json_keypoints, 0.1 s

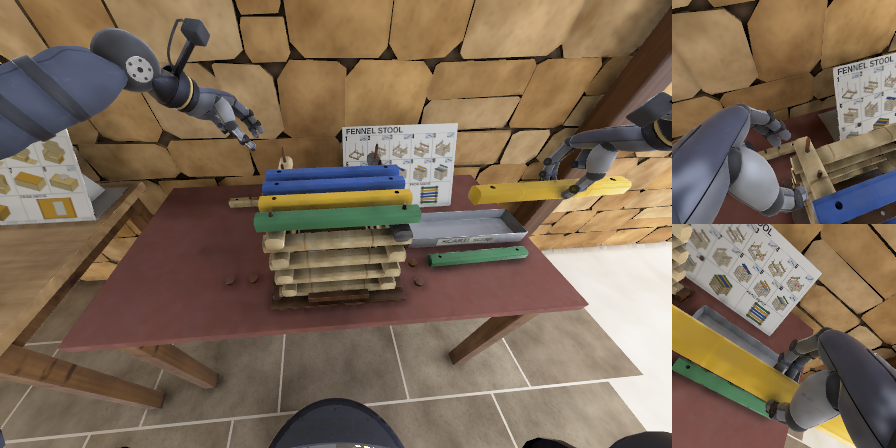R 491 -447 310, 0 0 -100, 100 7 0, 28, tips 15 24 125, 24 67 125, 6 67 126, -10 43 56, -22 42 51. L 633 178 348, 3 -53 -85, -100 -7 0, 58, tips 15 -11 124, 24 -83 125, 6 -83 125, -10 -40 66, -21 -40 60. Base. Head -1 45. Camera 131 -2 569, 71 -1 -71, -2 -100 0
{"right": {"points": [490.9, -447.5, 430.0, 467.0, -448.7, 310.0, 515.3, -445.5, 310.1], "thumb": [14.6, 23.8, 124.7], "index": [24.1, 66.9, 125.3], "middle": [6.4, 67.3, 125.7], "ring": [-10.0, 43.3, 55.7], "little": [-21.8, 41.8, 51.2]}, "left": {"points": [628.9, 241.0, 449.9, 594.2, 175.4, 347.9, 671.7, 180.6, 347.8], "thumb": [14.9, -10.5, 124.2], "index": [23.8, -83.3, 125.4], "middle": [6.4, -83.0, 125.1], "ring": [-10.1, -40.2, 65.9], "little": [-21.2, -39.5, 59.6]}, "base": [0.0, 0.0, 0.000], "head": [-0.016, 0.786]}

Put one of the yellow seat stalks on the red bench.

{"right": {"points": [485.2, -462.9, 379.5, 468.7, -463.9, 259.5, 501.9, -461.7, 259.5], "thumb": [17.0, 49.4, 117.0], "index": [21.7, 53.9, 121.2], "middle": [5.8, 55.0, 121.4], "ring": [-10.1, 43.6, 55.4], "little": [-21.3, 41.3, 51.6]}, "left": {"points": [629.0, 241.0, 449.7, 594.2, 175.4, 347.7, 671.9, 180.6, 347.6], "thumb": [15.0, -10.4, 124.2], "index": [23.6, -83.3, 125.1], "middle": [6.4, -83.6, 124.8], "ring": [-10.1, -40.2, 65.7], "little": [-21.3, -39.6, 59.3]}}
